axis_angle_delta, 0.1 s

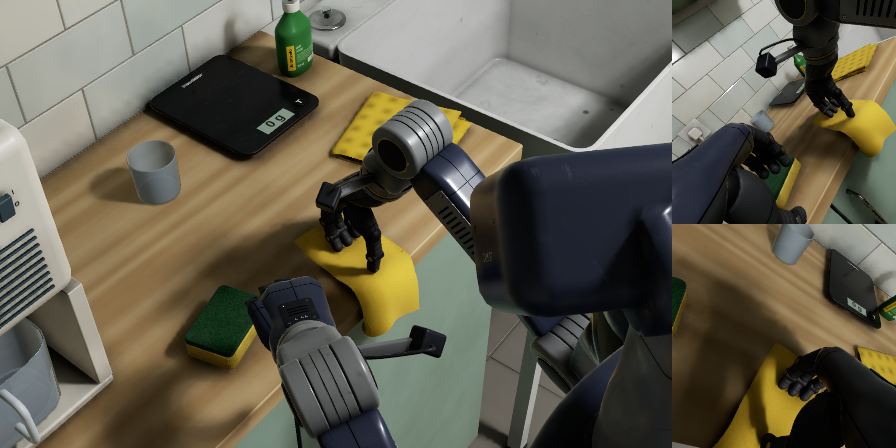R 514 -338 901, -15 7 -99, 96 -21 -16, 50, tips 15 14 124, 21 79 125, 4 79 125, -12 80 121, -27 82 109. L 427 -144 982, 28 -20 -94, -77 54 -34, 45, tips 15 -17 124, 21 -77 125, 4 -77 125, -12 -77 121, -28 -80 109. Camera -29 312 1785, 47 -53 -70, -78 -63 -4

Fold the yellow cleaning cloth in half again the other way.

right position: -0.1 0.0 -0.4; rotation: 0.09 0.97 0.22 0.6; gripper: 5.0; thumb: 0.0 0.0 0.0; index: 0.0 0.1 0.0; middle: -0.1 0.1 0.1; little: -0.1 0.0 0.0
left position: 0.0 -0.1 -0.1; rotation: 0.84 0.54 -0.03 0.1; gripper: 4.5; thumb: 0.0 0.0 0.0; index: 0.0 0.1 0.0; ring: 0.0 0.1 0.0; little: 0.0 0.0 0.0
